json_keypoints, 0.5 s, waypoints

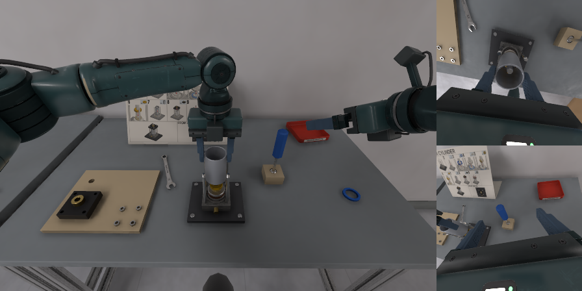R 484 -257 280, 77 28 -57, 34 -94 0, 110. L 469 6 187, 0 0 -100, -1 -100 0, 55. Base. Head 0 38. Camera 116 0 496, 79 0 -62, 0 -100 0
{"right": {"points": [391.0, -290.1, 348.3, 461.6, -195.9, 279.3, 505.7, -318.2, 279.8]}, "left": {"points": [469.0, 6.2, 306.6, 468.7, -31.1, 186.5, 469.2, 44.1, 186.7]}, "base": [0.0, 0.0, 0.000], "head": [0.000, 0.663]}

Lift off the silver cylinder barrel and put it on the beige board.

{"right": {"points": [390.9, -289.5, 348.1, 461.5, -195.2, 279.1, 505.6, -317.5, 279.6]}, "left": {"points": [469.0, 36.1, 386.6, 468.8, 3.8, 266.5, 469.1, 69.1, 266.7]}, "base": [-0.2, 0.1, 0.000], "head": [0.002, 0.661]}
